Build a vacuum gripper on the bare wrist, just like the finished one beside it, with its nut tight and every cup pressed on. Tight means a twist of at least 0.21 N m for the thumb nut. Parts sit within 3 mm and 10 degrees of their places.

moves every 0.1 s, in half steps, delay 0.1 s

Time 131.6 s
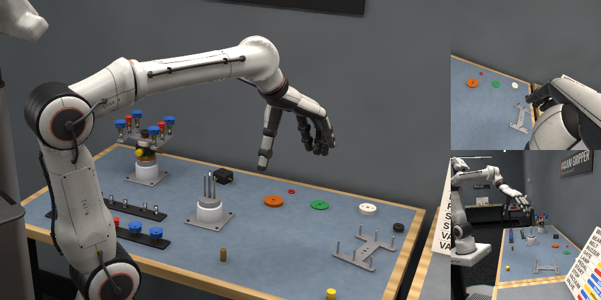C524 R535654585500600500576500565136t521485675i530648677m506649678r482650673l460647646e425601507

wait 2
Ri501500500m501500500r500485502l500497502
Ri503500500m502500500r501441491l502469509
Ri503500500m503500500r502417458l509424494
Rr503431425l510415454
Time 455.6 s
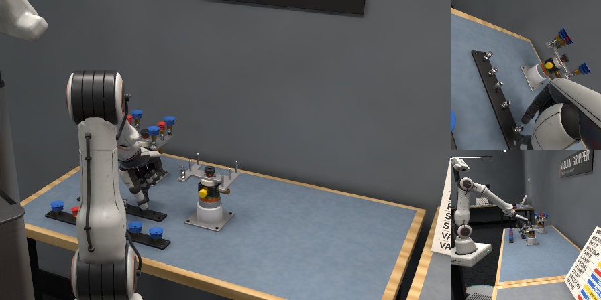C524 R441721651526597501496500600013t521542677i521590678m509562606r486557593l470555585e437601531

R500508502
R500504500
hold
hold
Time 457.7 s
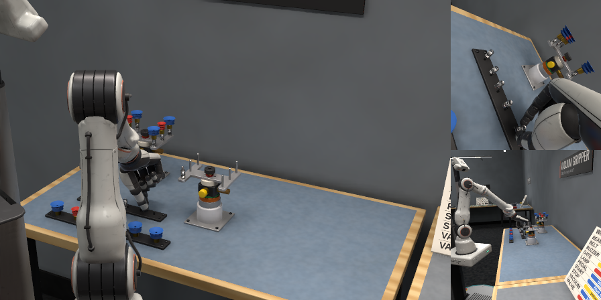C524 R441723652526597501496500600000t522551677i523582678m509562604r486557592l470556583e437602532

Ri500498499m500500496l501501497
Rm500500496r500501497
Ri500498500l500500498
Rr500501498l500500499
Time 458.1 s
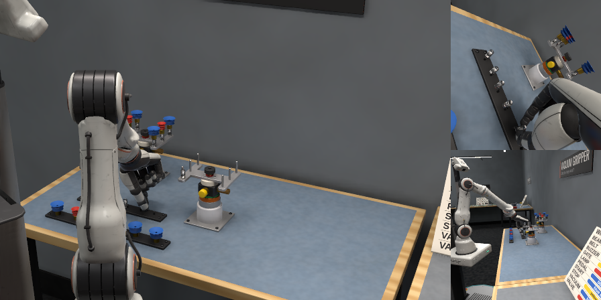C524 R441723652526597501496500600000t521551676i523582677m509563600r486558589l470557580e437602532

hold
hold
R502494498
R502486498
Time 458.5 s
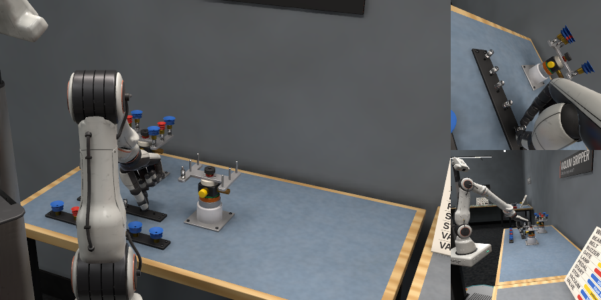C524 R441723651526597501496500600000t521551676i523582678m509562599r486558588l470557579e437602532

R502476500
R502470500
R502460500
R504446497
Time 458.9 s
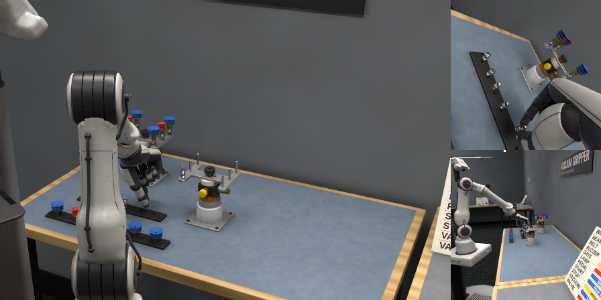C524 R442718652526597501496500600000t521551676i523582678m509562599r486558588l470557579e437601529

R505424495
R509406494
R509402494
R505402495
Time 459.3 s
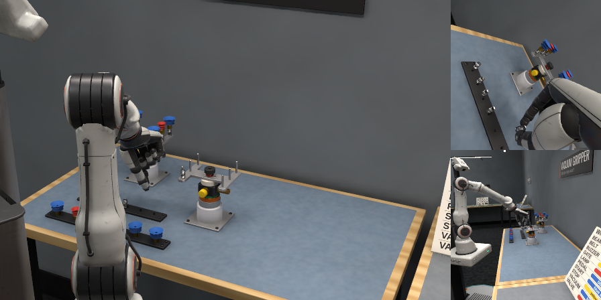C524 R443700651526597501496500600000t521551676i523582678m509562599r486558588l470557579e438600519

R504404497
R507404497
R526418489498498500500
R551436480
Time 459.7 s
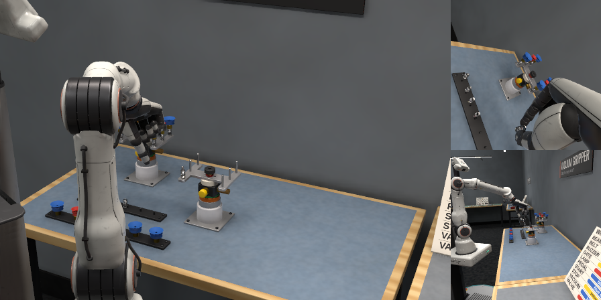C524 R444682650526597501496500600000t521551676i523582678m509562599r486558588l470557579e438600515

R574466470498496500500
R584488462500494500500
R586498459500494500500
R584496460500494500500
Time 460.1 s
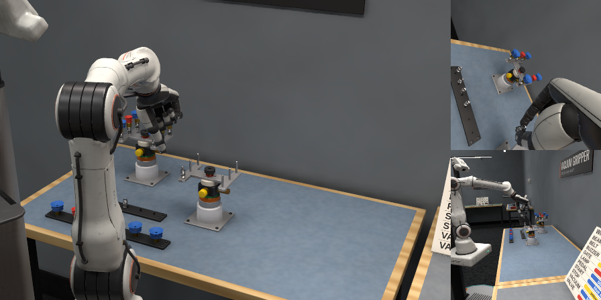C524 R460674643525597503491500600000t521551676i523582678m509562599r486558588l470557579e437600507

R587498463498494498500
R589500465498494498500
R593502464500494498500
R592502460500494498500
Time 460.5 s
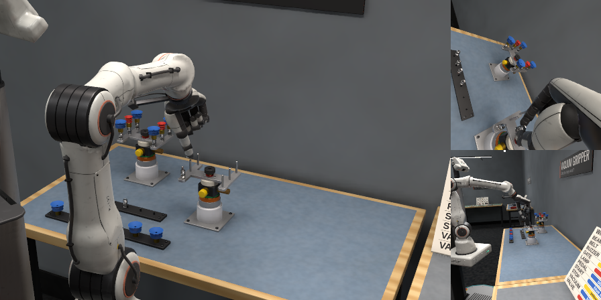C524 R479674636525597504486500599000t521551676i523582678m509562599r486558588l470557579e434600506

R588502461498494498500
R577504465498494498500
R550516474
R520524486
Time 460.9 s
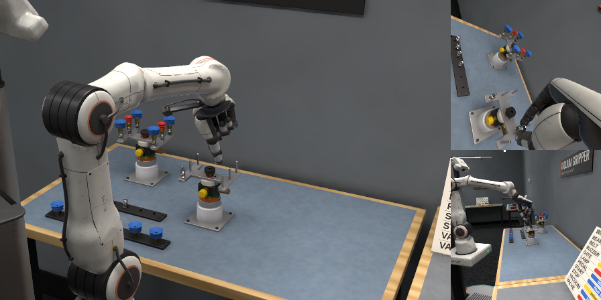C524 R496675628525597505482500598000t521551676i523582678m509562599r486558588l470557579e434600509

R503522493
R499514496
hold
R500500498
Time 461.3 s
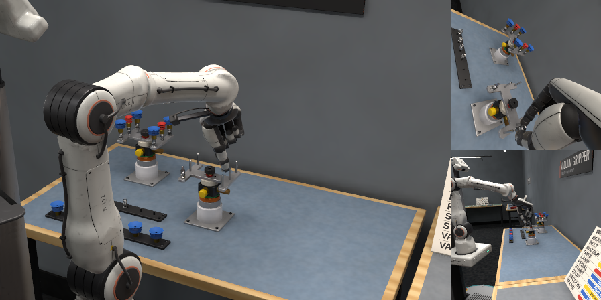C524 R497679627525597504482500598000t521551676i523582678m509562599r486558588l470557579e434600509

hold
hold
R499502494504500501500
R499504492509500502500
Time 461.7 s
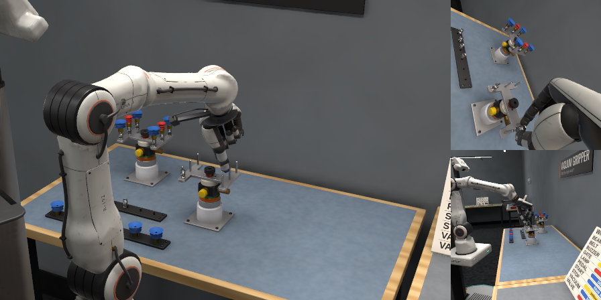C524 R497679627525597505482500598000t521551676i523582678m509562599r486558588l470557579e434600508

R500504490509500502500
R500504492509500502500
R501502494
hold
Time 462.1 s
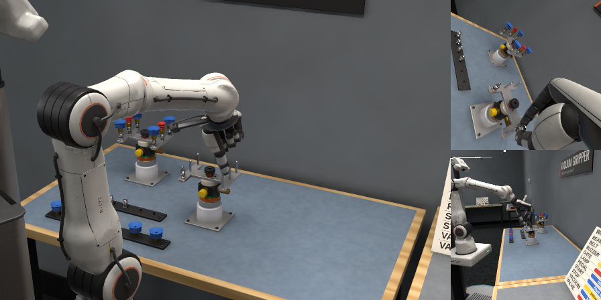C524 R497680626524596511482493598000t521551676i523582678m509562599r486558588l470557579e432600506

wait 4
R498500498
hold
hold
hold
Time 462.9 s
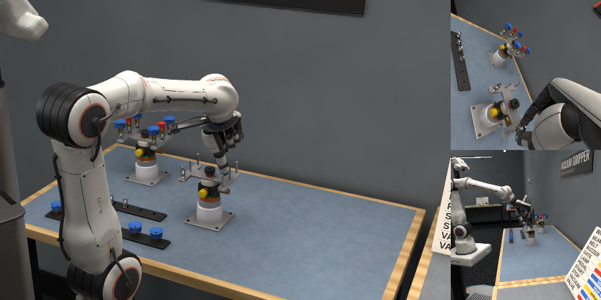C524 R497680626524597511482494598000t521551676i523582678m509562599r486558588l470557579e432600506

R500502498
R500504498
R500506500
R500506500
R500508498m500500499
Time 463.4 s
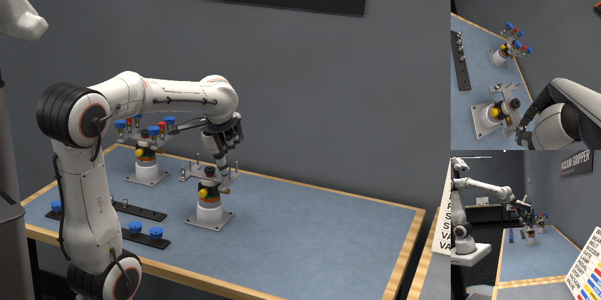C524 R497682626524597511482494598000t522552676i523581678m509562599r486558587l470557579e432600506

R502508498
R502508498
R500506498
R500506498t500499500m500499507r500499506l500499505
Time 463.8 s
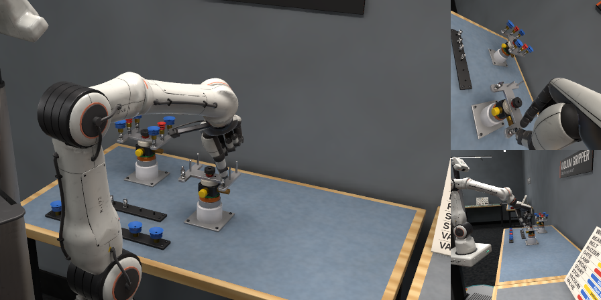C524 R497683626524597511482494598000t522553676i523580678m509562598r486559587l470557579e432600507

Rt500500501i500499500m500499504r500499504l500499503
R502502498t500500501m500500501r500500501l500500501
Rt500501500m500500496r499500497l500501497
Rt500499500i500502500m500500503r500499503l500500502
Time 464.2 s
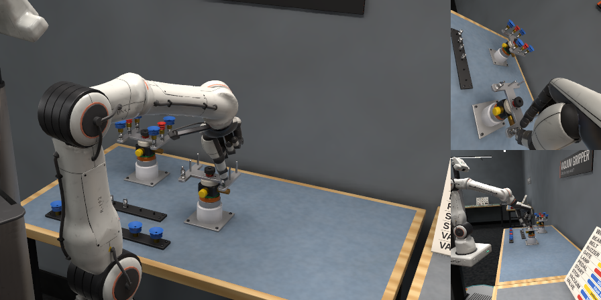C524 R497684626524597511482494598000t522553676i523580678m509562602r486558591l470556582e432600507

hold
hold
R500490498t500497500i500503500
R500482498t500496500i499504500
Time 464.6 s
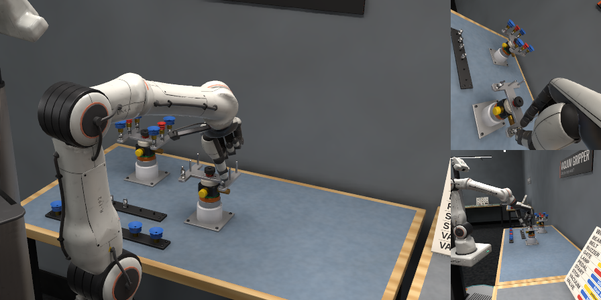C524 R497685626524597511482494598000t522552676i523581678m509562605r486557594l470556584e432600507

R500474498t500494500i499506500
R498470500t500496500i499503500
R489466504500500502500t500494500i499506500
R471468509499502504500
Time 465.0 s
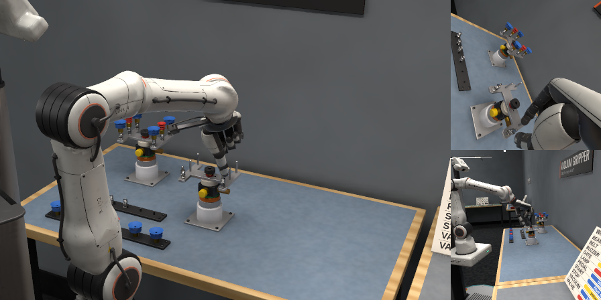C524 R496679626524597511482493598007t521546676i522586678m509562606r486557594l470556584e431601505

R442480525497502505500
R414492539495502507500
R404498542496502509500
R408496540498502509500
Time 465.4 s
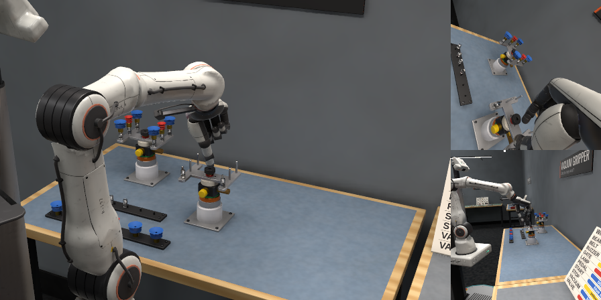C524 R482676632520598507484496599012t521542676i522590677m509562606r486557594l470556584e433601504

R409498537498502511500
R409500535496502511500
R409502535496502511500
R407502536498502511500
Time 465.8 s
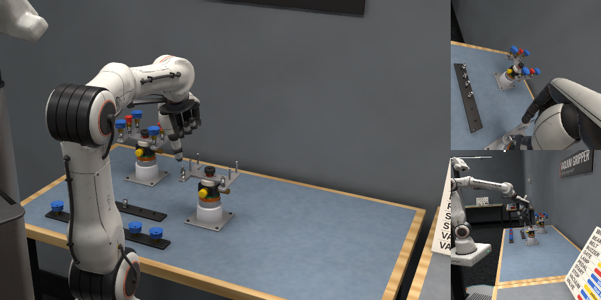C524 R461675641513599503486498599012t521542676i522590677m509562606r486557594l470556584e437600508

R407506536498502511500
R409512535498502511500
R421538535498502511500
R437564532500502508500
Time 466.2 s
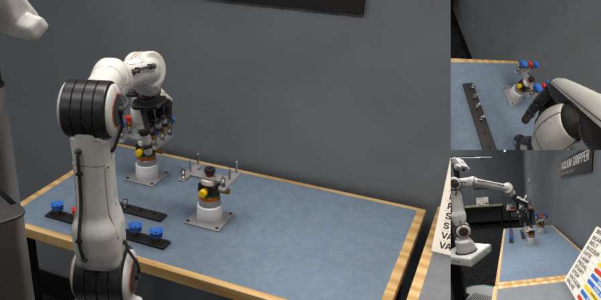C524 R441678649507600500488501599012t521542676i522590677m509562606r486557594l470556584e438600515

R452584525501502508500
R466590515501502508500
R474594513501502508500
R476592515
